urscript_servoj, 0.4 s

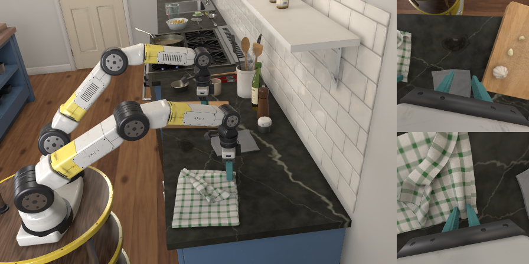R joints -15 59 -3 52 -7 71 27, 758 1 16, 0 0 -100, 19 98 0, 22. L joints 12 40 4 62 -12 77 -18, 704 302 138, 0 0 -100, 20 98 0, 49. Camera 582 -1185 939, 5 86 -51, 99 -10 -7
servoj([-0.2673, 1.0337, -0.0478, 0.9037, -0.1213, 1.2455, 0.4728]) # right
rq_move(203) # right
servoj([0.2064, 0.6897, 0.0676, 1.0814, -0.2097, 1.3454, -0.3175]) # left
rq_move(141) # left

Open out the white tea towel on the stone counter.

servoj([-0.2671, 1.0352, -0.0482, 0.9059, -0.1216, 1.2431, 0.4730]) # right
rq_move(192) # right
